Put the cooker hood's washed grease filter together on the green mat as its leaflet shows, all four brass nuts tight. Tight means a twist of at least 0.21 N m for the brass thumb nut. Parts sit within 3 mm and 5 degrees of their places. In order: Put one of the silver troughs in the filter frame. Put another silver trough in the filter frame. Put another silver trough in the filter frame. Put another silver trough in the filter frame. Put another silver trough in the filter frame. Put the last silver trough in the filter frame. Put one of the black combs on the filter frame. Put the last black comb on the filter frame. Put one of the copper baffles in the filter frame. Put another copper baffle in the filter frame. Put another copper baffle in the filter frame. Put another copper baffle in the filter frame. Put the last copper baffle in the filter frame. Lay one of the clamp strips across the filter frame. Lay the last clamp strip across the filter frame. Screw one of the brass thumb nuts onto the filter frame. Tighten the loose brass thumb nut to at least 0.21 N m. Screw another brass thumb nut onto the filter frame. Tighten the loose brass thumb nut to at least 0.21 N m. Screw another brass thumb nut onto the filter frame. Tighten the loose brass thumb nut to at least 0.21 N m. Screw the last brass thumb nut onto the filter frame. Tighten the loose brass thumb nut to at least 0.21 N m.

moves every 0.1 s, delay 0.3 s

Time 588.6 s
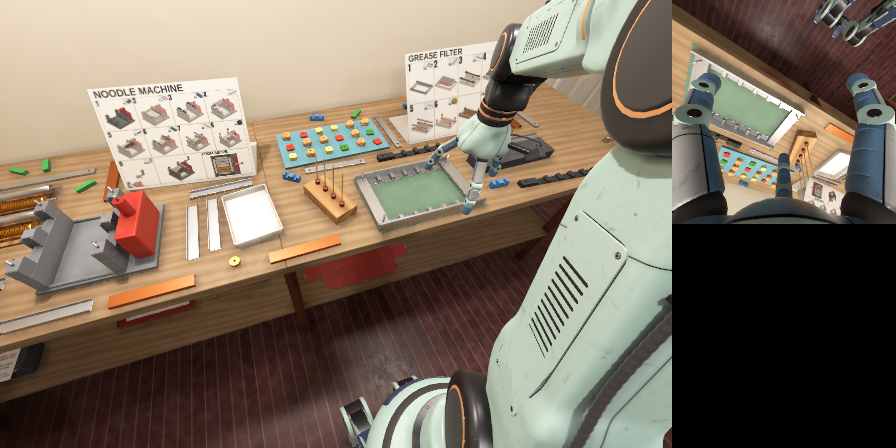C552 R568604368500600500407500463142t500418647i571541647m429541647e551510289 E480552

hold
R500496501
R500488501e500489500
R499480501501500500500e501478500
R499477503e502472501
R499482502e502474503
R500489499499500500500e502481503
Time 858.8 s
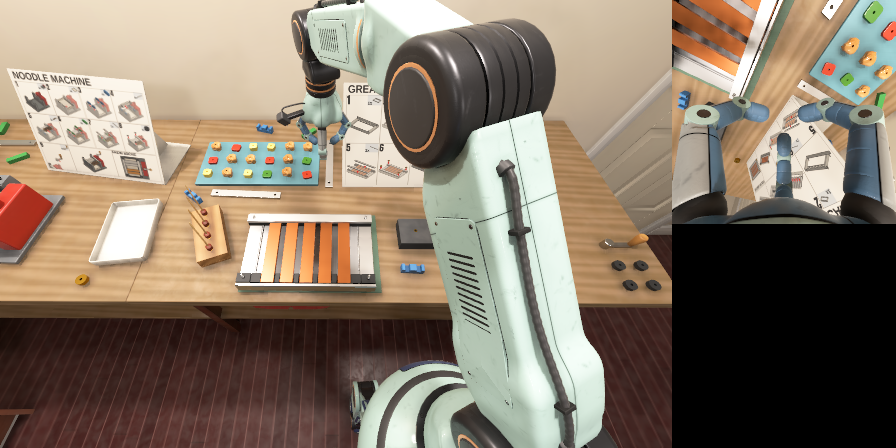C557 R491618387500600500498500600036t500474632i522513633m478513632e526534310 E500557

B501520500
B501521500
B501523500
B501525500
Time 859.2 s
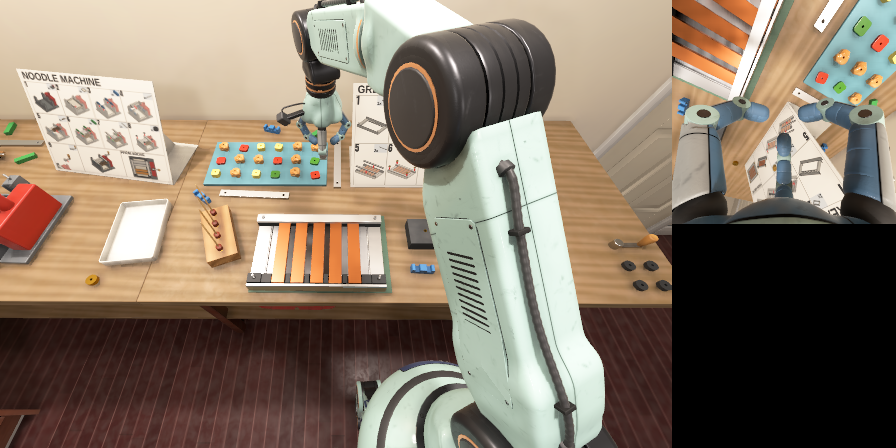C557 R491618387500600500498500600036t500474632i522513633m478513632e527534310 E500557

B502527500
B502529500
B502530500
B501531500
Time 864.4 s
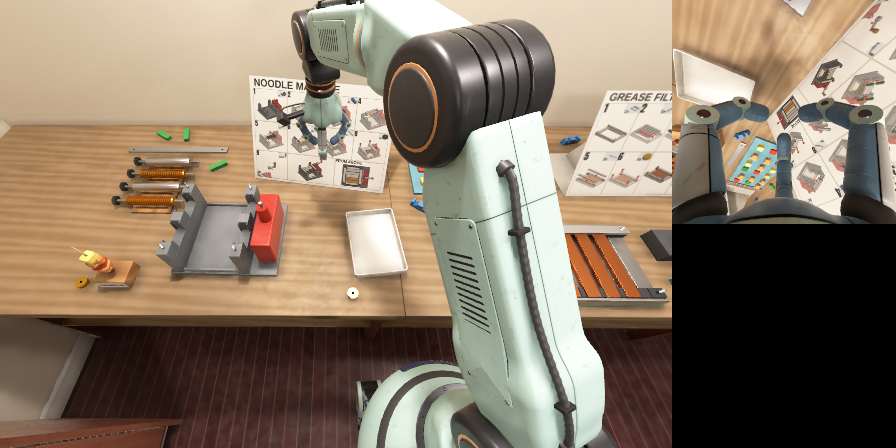C557 R491618387500600500498500600036t500474632i522513633m478513632e527534310 E500557

B501508500
B501510500
B501512501
B502515501
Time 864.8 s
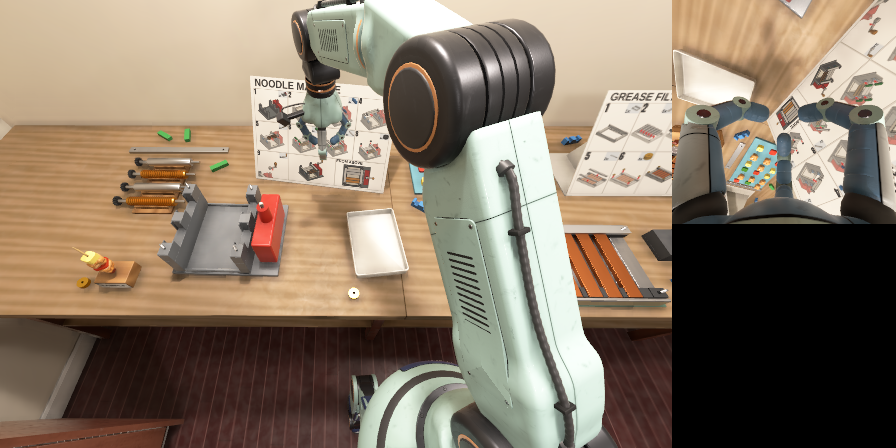C557 R491618387500600500498500600036t500474632i522513633m478513632e527535310 E500557

B502517500
B502519500
B502521500
B503523500
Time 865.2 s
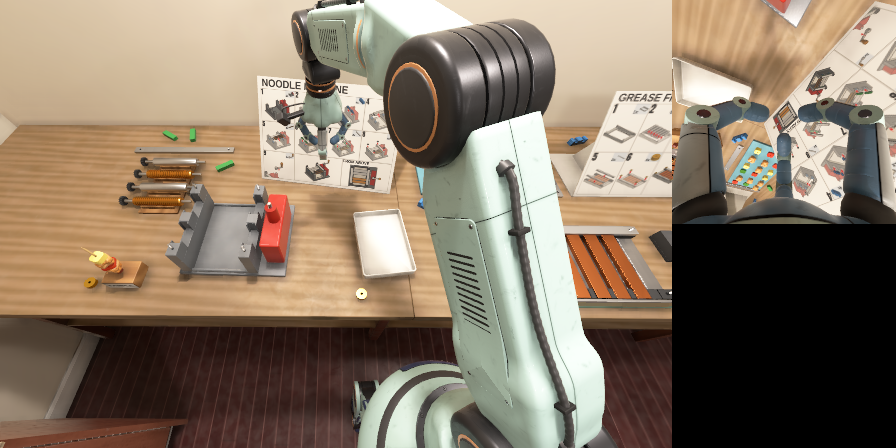C557 R491618387500600500498500600036t500474632i522513633m478513632e526535310 E500557

B503526500
B503527500
B504529500
B504531500
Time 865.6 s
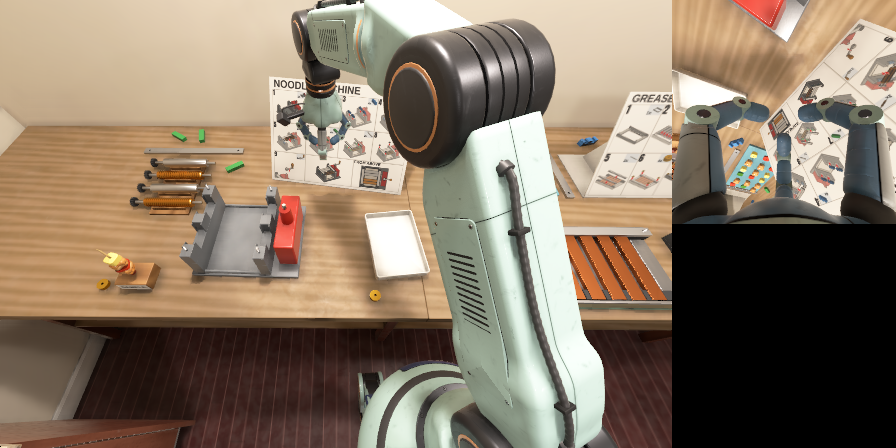C557 R491618387500600500498500600036t500474632i522513633m478513632e527535310 E500557

B504533501
B504533501
B504534500
B504536500
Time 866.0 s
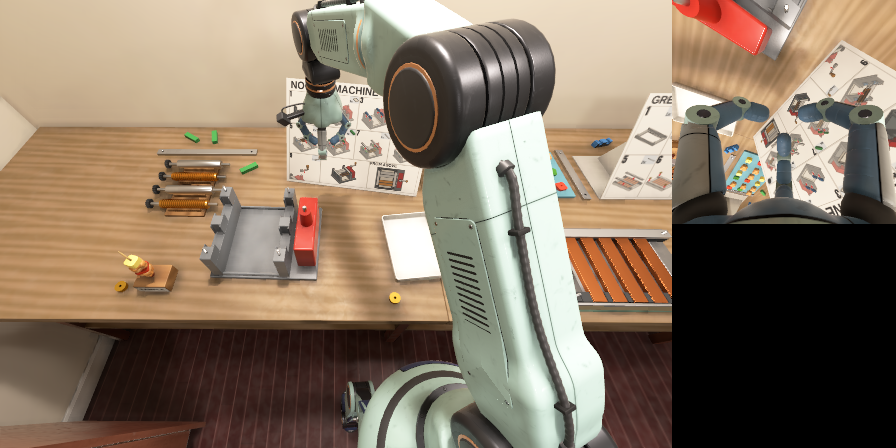C557 R491618387500600500498500600036t500474632i522513633m478513632e525535310 E500557

B504537500
B504538500
B504538500
B505539501
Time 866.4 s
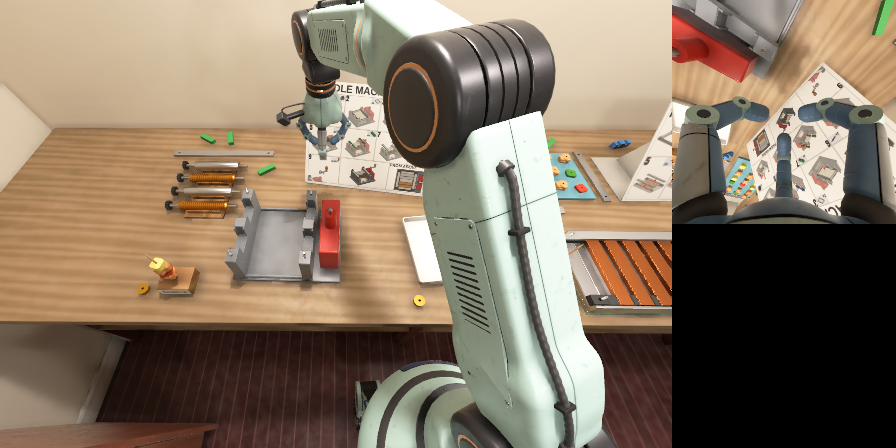C557 R491618387500600500498500600036t500474632i522513633m478513632e527535310 E500557

B505539501
B505540500
B505541500
B504540500
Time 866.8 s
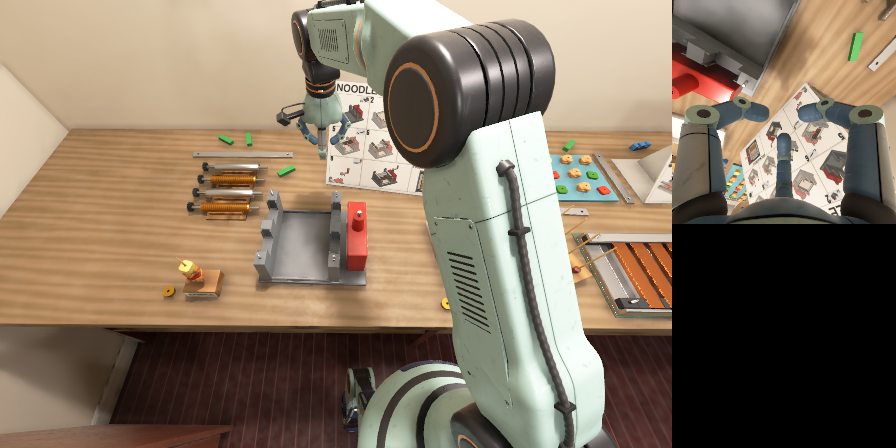C557 R491618387500600500498500600036t500474632i522513633m478513632e527534310 E500557

B504540500
B505540500
B505540501
B505539501
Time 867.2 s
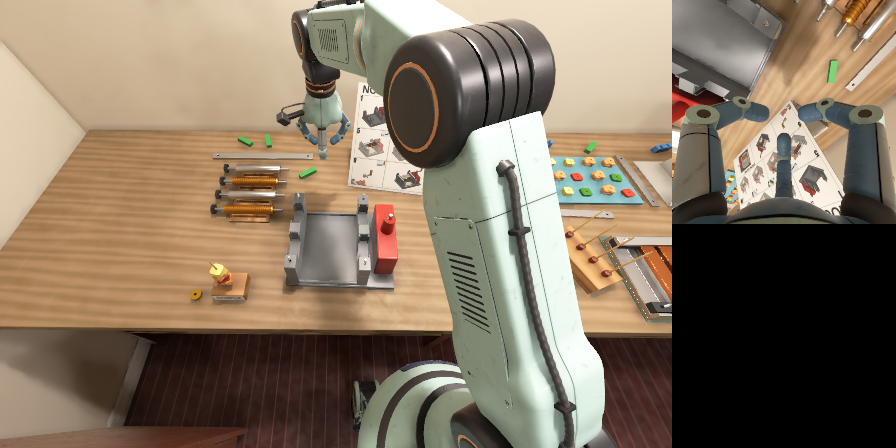C557 R491618387500600500498500600036t500474632i522513633m478513632e527534310 E500557

B504538500
B504537500
B504536500
B504535500
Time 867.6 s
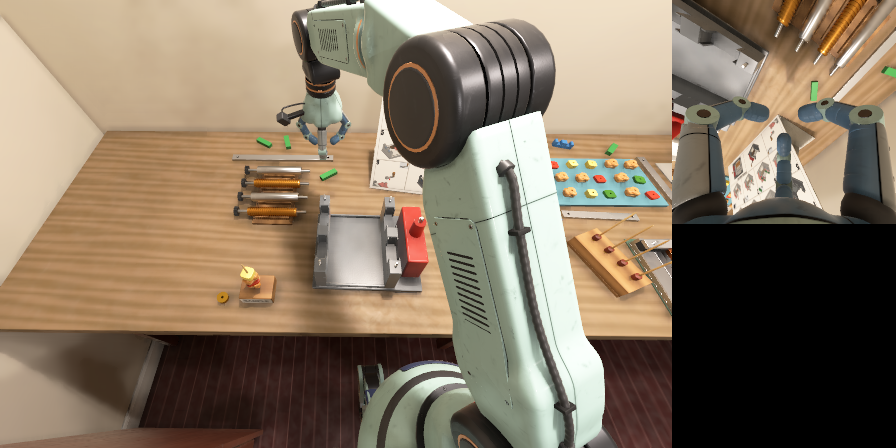C557 R491618387500600500498500600036t500474632i522513633m478513632e527534310 E500557

B504533500
B504532501
B504531501
B503529500
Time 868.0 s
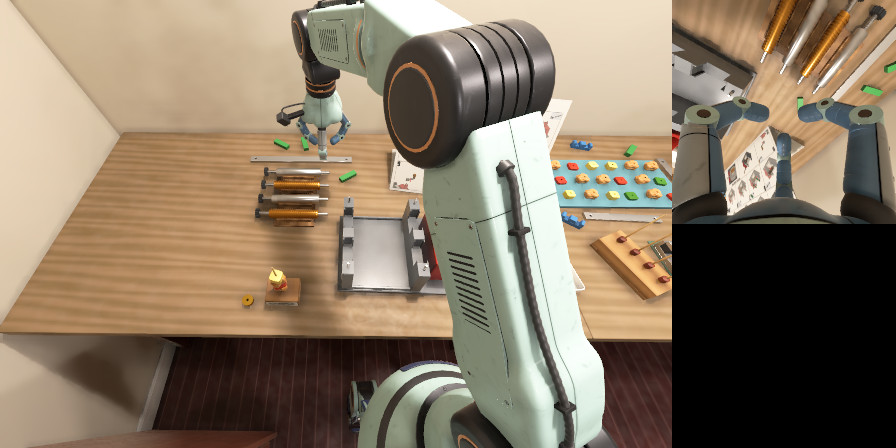C557 R491618387500600500498500600036t500474632i522513633m478513632e527534310 E500557

B503526500
B503525500
B503523500
B502521500
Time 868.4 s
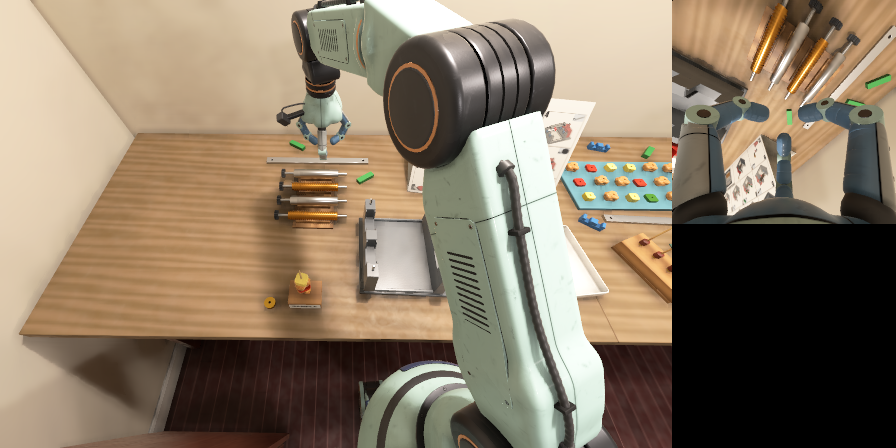C557 R491618387500600500498500600036t500474632i522513633m478513632e527534310 E500557

B502519500
B502517500
B502514500
B502512500
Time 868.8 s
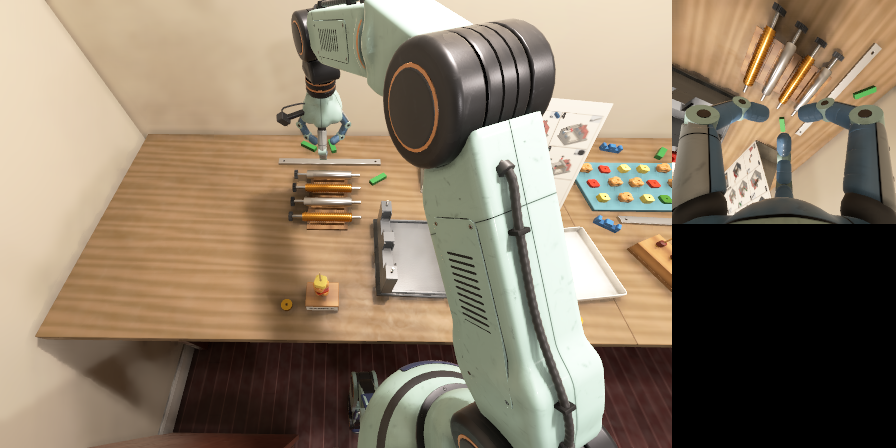C557 R491618387500600500498500600036t500474632i522513633m478513632e527534310 E500557

B501509500
B501507501
B500505501
hold
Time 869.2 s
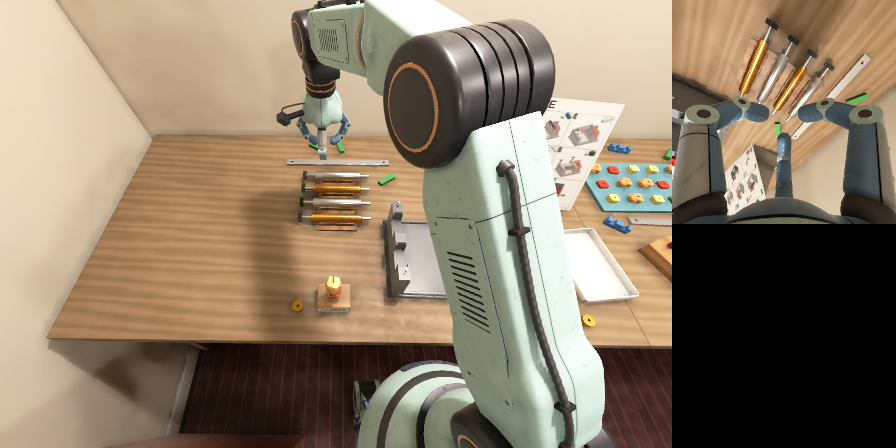C557 R491618387500600500498500600036t500474632i522513633m478513632e527534310 E500557

hold
hold
hold
hold
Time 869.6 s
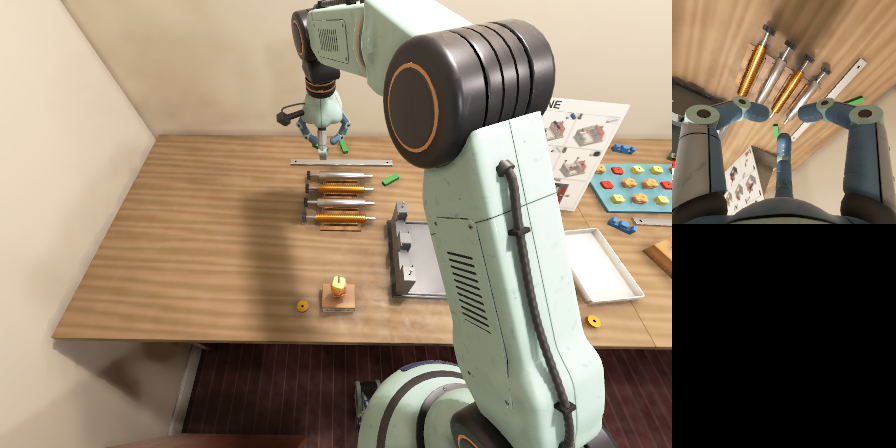C557 R491618387500600500498500600036t500474632i522513633m478513632e527534310 E500557

R507507508501500500500t500498500i502501500m498501500
R515514518t500495500i505503500m495503500
R523520528502500500500
R528524534504501501500
